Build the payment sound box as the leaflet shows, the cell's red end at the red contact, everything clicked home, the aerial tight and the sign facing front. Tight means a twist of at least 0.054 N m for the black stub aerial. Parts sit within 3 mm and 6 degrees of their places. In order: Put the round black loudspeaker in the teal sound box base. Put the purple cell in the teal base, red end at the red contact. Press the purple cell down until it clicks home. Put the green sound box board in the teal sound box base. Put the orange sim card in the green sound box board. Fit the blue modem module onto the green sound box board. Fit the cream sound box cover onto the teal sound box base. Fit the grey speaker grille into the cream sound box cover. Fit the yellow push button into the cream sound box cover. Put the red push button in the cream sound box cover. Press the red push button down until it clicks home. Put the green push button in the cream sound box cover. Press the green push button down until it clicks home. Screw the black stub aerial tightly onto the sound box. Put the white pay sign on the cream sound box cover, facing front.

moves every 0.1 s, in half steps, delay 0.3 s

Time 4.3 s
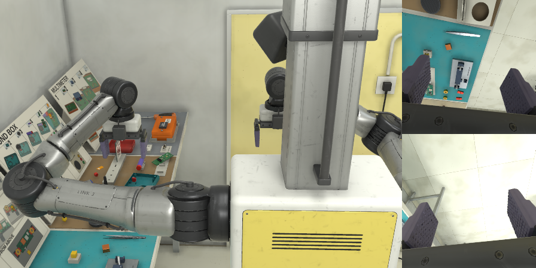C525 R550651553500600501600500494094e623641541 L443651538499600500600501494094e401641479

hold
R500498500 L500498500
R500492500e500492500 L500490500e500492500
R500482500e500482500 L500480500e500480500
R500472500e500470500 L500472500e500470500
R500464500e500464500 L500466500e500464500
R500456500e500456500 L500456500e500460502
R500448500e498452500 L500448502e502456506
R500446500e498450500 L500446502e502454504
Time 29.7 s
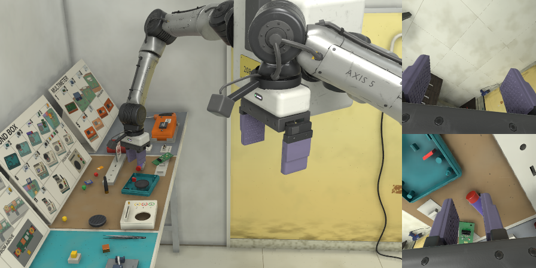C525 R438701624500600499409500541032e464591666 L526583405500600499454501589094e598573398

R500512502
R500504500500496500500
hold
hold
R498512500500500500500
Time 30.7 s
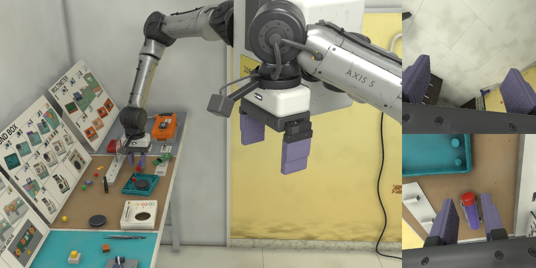C525 R438707626500600499401500510032e462594664 L526583405500600499454501589094e598573398

R498502500
hold
R500500500500500500477
hold
hold
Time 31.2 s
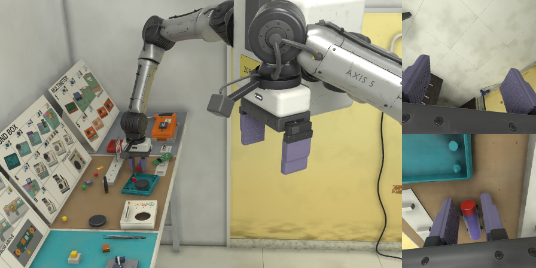C525 R438710626500600499401500510032e462596663 L526583405500600499454501589094e598573398

hold
hold
hold
hold
hold
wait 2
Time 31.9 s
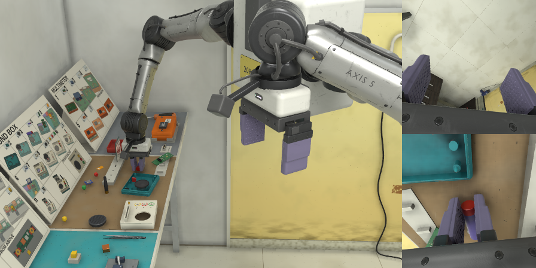C525 R438710626500600499401500510017e462596663 L526583405500600499454501589094e598573398

R498486496500514500500
R498472492500530500500
R498474488500552500500e502486506
R500486484500568500500e498494500
R500494480500576500500e496502496
R500494478500576500500e500506498
R500492480500578500500e500506498
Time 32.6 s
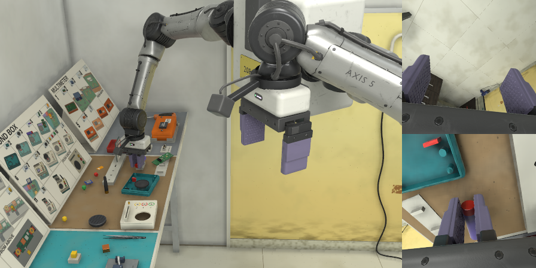C525 R438706624500600499413500549017e462593664 L526583405500600499454501589094e598573398

R500492482500578500500e498502498
R498492482500578500500
R498494480500578500500
R500494482500578500500
R500492482500578500500
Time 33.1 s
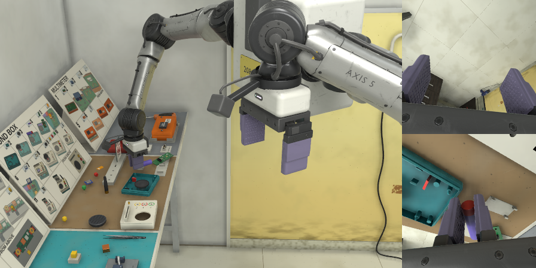C525 R437704619499600500457500590017e462594663 L526583405500600499454501589094e598573398

R500492482500580500500
R498494480500580500500
R500494480500578500500
R500494480500578500500
R500494480500578500500
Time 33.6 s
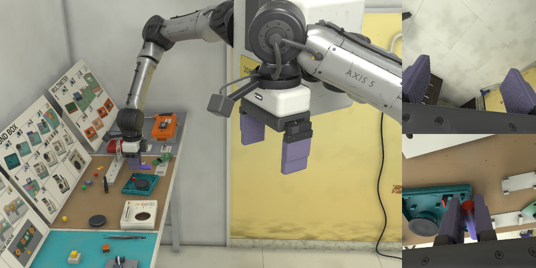C525 R437702614499600501526500597017e462596663 L526583405500600499454501589094e598573398

R500494480500578500500e494502494
R498494480500578500500
R496494480500580500500
R498494480500580500500
R500492480500578500500
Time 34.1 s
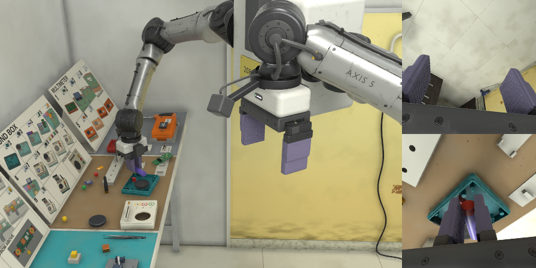C525 R437701608500600501586500552017e461598662 L526583405500600499454501589094e598573398

R500496480500576500500
R500504482500570500500
R500520486500552500500
R500530492500530500500e516540496
R500526496500514500500e520538500
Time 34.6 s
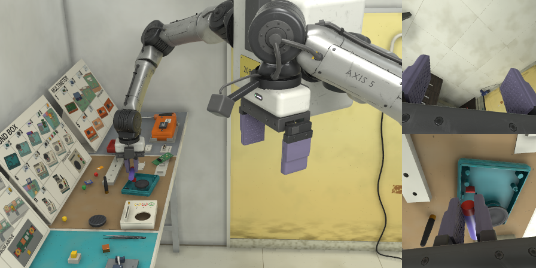C525 R436700604500600501600500493017e461601660 L526583405500600499454501589094e598573398

R502514502
hold
R498500500
hold
hold
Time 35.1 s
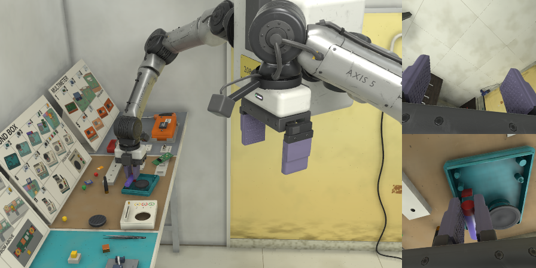C525 R436705603501600501598500479017e463607660 L526583405500600499454501589094e598573398

hold
R500502502
R502508504500502502500
R504510504
R502510500
R500510500
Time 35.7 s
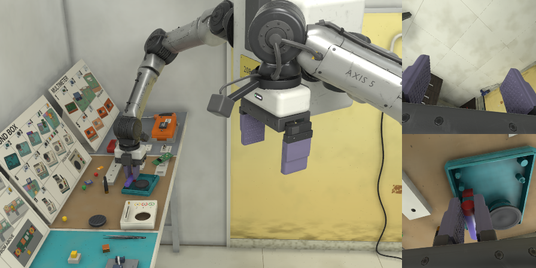C525 R437706603500600501598500478017e463607660 L526583405500600499454501589094e598573398

R500510502
hold
R500502500
hold
R500500500
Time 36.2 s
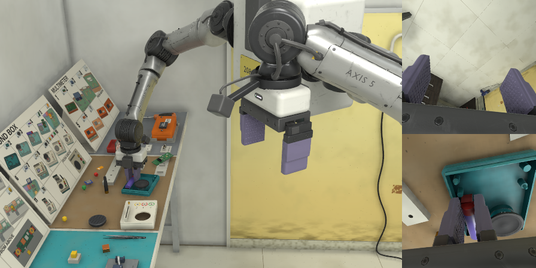C525 R437708603500600501598500478017e463608659 L526583405500600499454501589094e598573398

R500500500500500498514
R500500500500500500507
hold
hold
hold
hold
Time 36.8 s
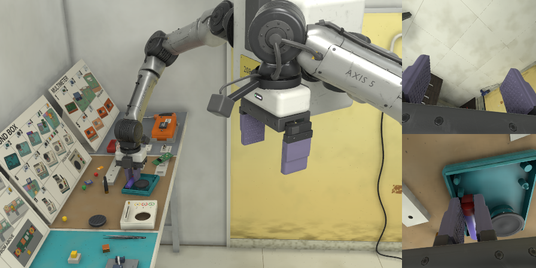C525 R437708603500600501598500478017e463609659 L526583405500600499454501589094e598573398

hold
R500494500
R500488500
R500482500
R500482498500500500484
R498488490
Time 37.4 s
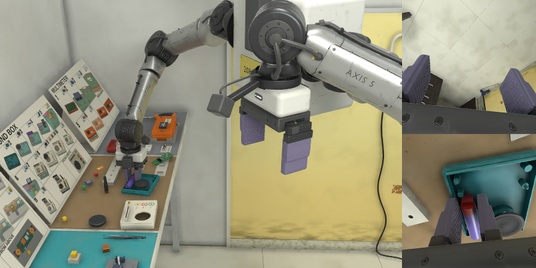C525 R437707603500600501598501478024e463608659 L526583405500600499454501589094e598573398

R494494480e502514494
R494498474e502520490
R494502476e500520490
R496504486
R498506494
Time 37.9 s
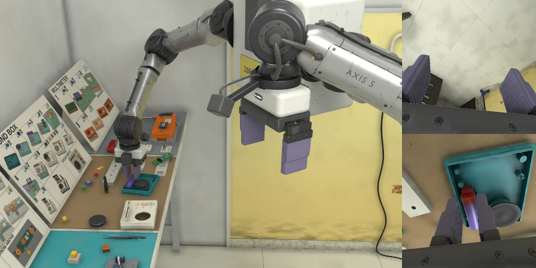C525 R436704600500600501598500478013e464609659 L526583405500600499454501589094e598573398

R500506500
R500510502
R500510502
R500512502
R502514502
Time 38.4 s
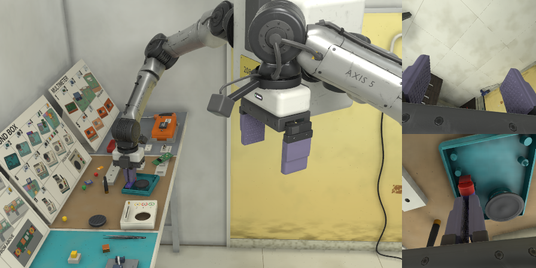C525 R435705598500600501598501478005e463611658 L526583405500600499454501589094e598573398

R502514502
R502506502
R502498502500498498500
R506484508502488500500
R508474516502474500529
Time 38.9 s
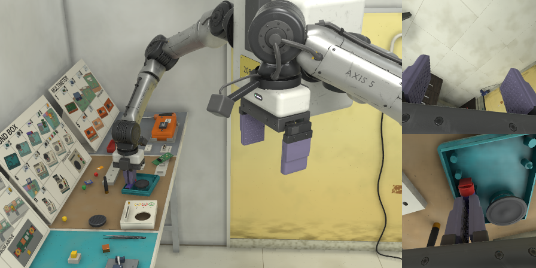C525 R435707598500600501598500478005e463612657 L526583405500600499454501589094e598573398

R512478528504454500500
R517488540504436498500
R523496544504428498500
R523498544504426498500
R523498544506426498500
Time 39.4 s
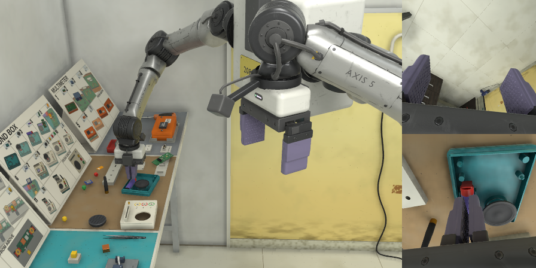C525 R437703602500600503600500502005e464606661 L526583405500600499454501589094e598573398

R521498544506426498500
R523496544506426496500
R523496546506426494500
R521496546506428494500
R521498544506428494500
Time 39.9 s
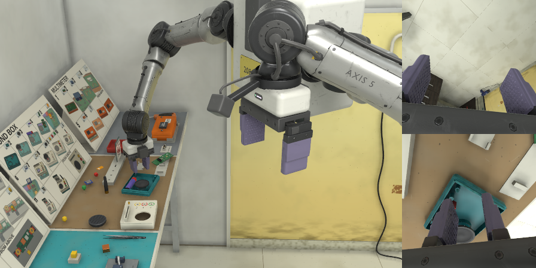C525 R444702615498600507573496568034e467600666 L526583405500600499454501589094e598573398

R523498542506426494500
R525498542506426492500
R523498544506428492500
R523498544506428492500
R523498542506428490500
